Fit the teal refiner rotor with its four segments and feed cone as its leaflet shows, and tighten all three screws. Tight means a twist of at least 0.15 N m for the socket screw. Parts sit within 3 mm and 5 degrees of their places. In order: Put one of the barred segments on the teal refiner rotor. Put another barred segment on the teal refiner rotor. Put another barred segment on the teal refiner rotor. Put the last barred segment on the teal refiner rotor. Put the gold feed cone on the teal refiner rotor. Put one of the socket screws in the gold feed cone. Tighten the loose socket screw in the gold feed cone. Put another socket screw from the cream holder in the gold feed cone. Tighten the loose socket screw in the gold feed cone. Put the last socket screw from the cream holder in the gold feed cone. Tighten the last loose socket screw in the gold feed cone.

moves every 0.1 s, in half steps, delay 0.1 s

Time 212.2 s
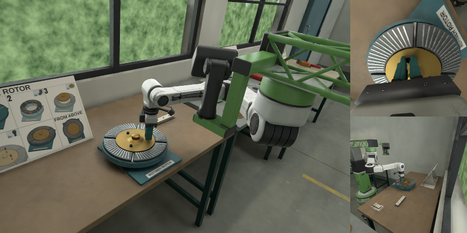C530 R490658474500600500502500400012e575597490

R500498500500610500500e501516497
R500498500500610500500
R500498500500612500500e501516497
R500498500500612500500
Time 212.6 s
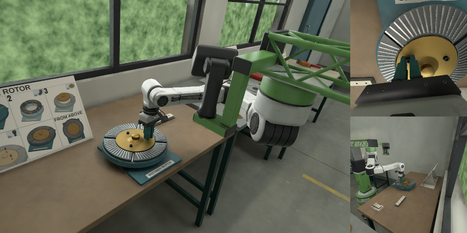C530 R490658474500600500427500432012e575601490

R500498500500610500500e502520496
R500498500500610500500
R500498500500610500500e499520496
R500498500500610500500
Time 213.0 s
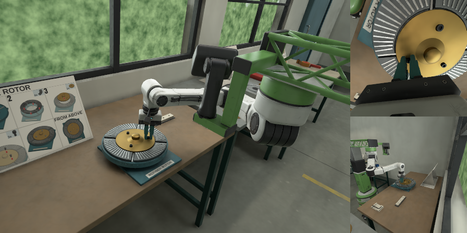C530 R490658474500600500400500508012e574606489

R500498500500610500514e498522494
R500498500501610502507
R500498500501604502500e497524492
R500498500500564500500
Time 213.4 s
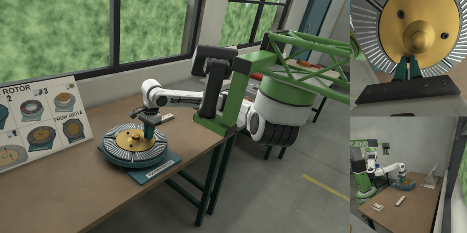C530 R490658475500600500437500578017e574611487

R502500499500522500500
hold
hold
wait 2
R499500498500454500500
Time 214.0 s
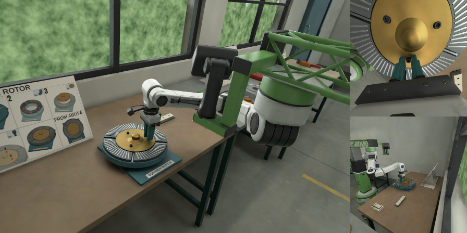C530 R490658474500600500445500583019e574612487

R499500498500408500500e500476507
R500500500500392500500
R501498502500390500500e501468509
R500498500500390500500
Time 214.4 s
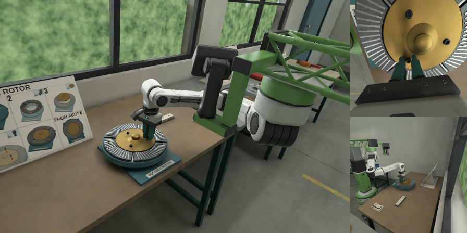C530 R490659474500600500406500534019e575606488

R500498500500390500500
R502500499500388500500e499474506
R502500499500388500500
R500498500500390500500
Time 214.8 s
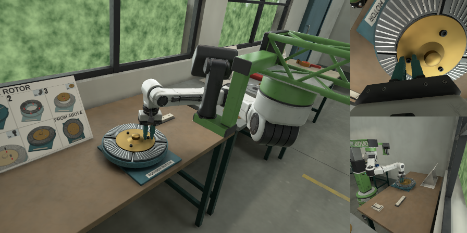C530 R490659474500600500412500453019e575601490

R500498500500390500500e499482503
R500500500500390500500
R500500500500390500500e498476504
R499500498500390500500
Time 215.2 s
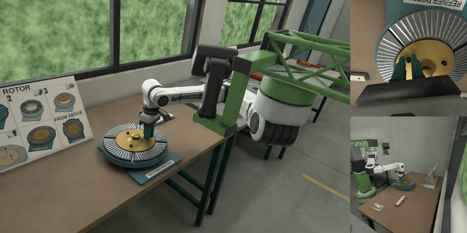C530 R490659474500600500475500403019e575597490

R500498500500390500500
R502498499500390500500e499480503
R502500499500390500500
R500498500500390500500
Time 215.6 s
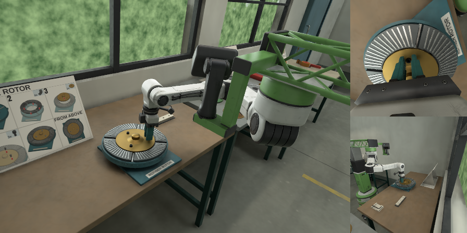C530 R490658474500600500555500416019e575593491

R500498500500390500500e498484501
R500500500500388500500
R500500500500388500500e498484501
R500500500500390500500
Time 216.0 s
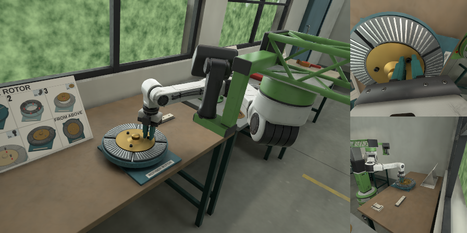C530 R490659474500600499599500485019e574590491

R500498500500390500500e498482501
R500498500500390500500
R500498500500390500500
R502500499498390501500e503490501
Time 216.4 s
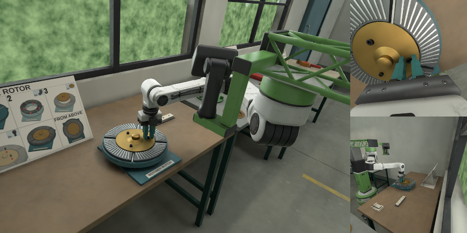C530 R490658474501600500578500562019e573587491

R500500500498390501489
R500498500500390500500
R500500500500396500500e496486501
R502498499500436500500
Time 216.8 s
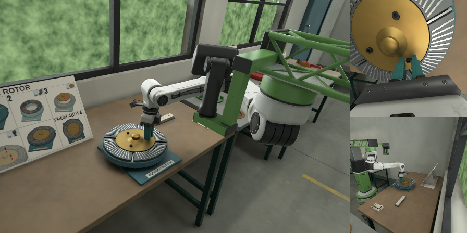C530 R490658474501600500507500600019e573585491

R502498499500484500500
R500498500500542500500
R500498500500588500500
R500498500500608500495
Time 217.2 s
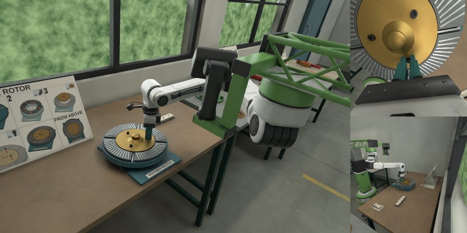C530 R490659474501600500511500599012e573586491

R500498500500612500500e504510499
R500498500500610500500
R500498500500610500500e500506500
R500498500500610500500
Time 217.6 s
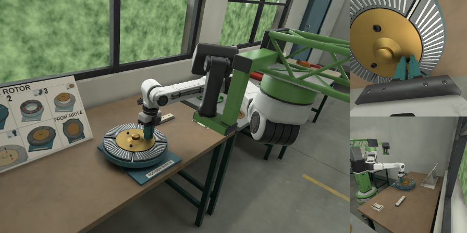C530 R490659474500600499581500559012e574588491

R500498500500610500500
R500498500500612500500e502510499
R500498500500612500500
R500498500500610500500
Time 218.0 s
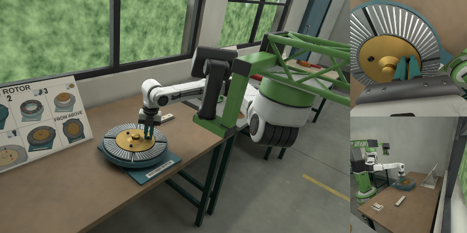C530 R490659474500600499598500479012e574591491

R500498500500610500500e502512499
R500498500500610500500
R500498500500610500500
R500498500500610500500e499514498
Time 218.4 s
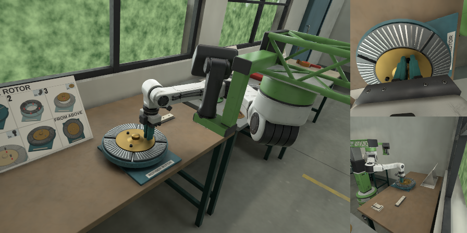C530 R490659474499600500551500414012e575595491

R500498500500610500500
R500498500500610500500
R500498500500610500500e498518497
R500498500500612500500
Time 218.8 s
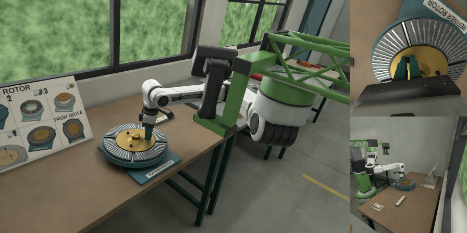C530 R490659474499600500471500404012e575599490

R500498500500612500500e498516497
R500498500500610500500
R500498500500610500500e498516497
R500498500500610500500
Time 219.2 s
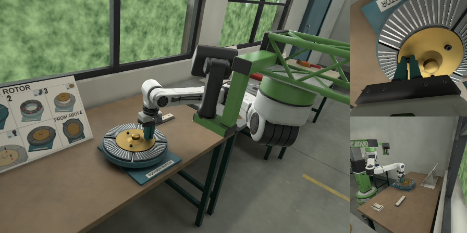C530 R490659474500600501410500457012e575603489

R500498500500610500500
R500498500500610500500e498524494
R500498500500610500515
R500498500500610500507e498522494
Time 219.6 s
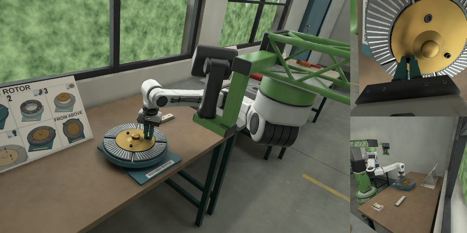C530 R490659474500600500407500538012e574608488

R500498500500604500500
R500498500500566500500
hold
hold
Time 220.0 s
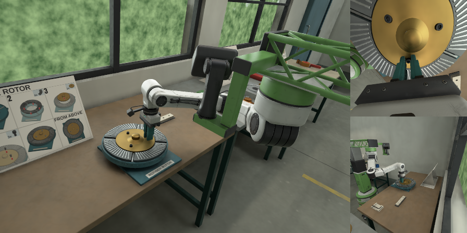C530 R490659475501600500445500584019e574612487

hold
hold
hold
R502500499500454500500e503484505
R502500499500410500500
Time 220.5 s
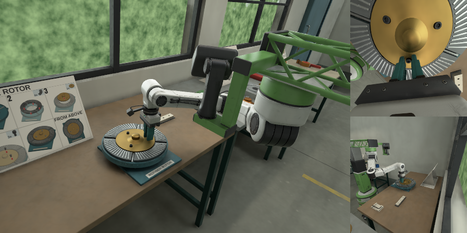C530 R490659474501600500434500575019e574610487

R500498500500394500500e503472508
R500498500500392500500
R500498500500392500500e503472508
R500500500500392500500
